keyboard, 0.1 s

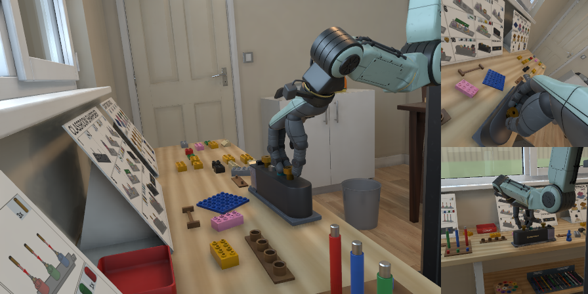R 134 215 729, 0 100 0, -45 0 90, 22, tips 19 37 149, 31 78 150, 8 78 150, -13 49 79. Base. Camera 325, -2 21 98, 100 9 0

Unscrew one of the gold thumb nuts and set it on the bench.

> x18 thumb 1 12 -4 index -1 -6 -2 middle -1 -6 -2 ring 0 0 -2
